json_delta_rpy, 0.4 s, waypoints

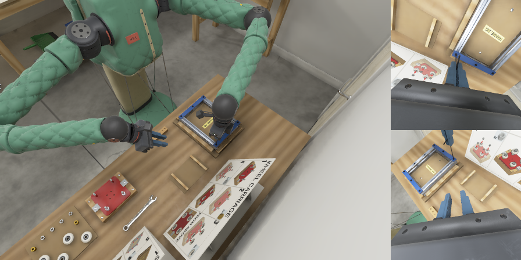R 661 -326 170, 41 58 -70, 81 -58 0, 22. L 798 -146 139, 0 0 -100, -26 97 0, 2. Base. Camera 1018 -549 974, -32 37 -87, 74 67 2

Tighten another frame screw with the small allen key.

{"right": {"position": {"x": 0.1, "y": 0.2, "z": 0.0}}, "left": {"position": {"x": 0.5, "y": 0.2, "z": 3.7}, "rotation": {"roll": 0.1, "pitch": 0.1, "yaw": 13.0}, "grip": 0.00}}
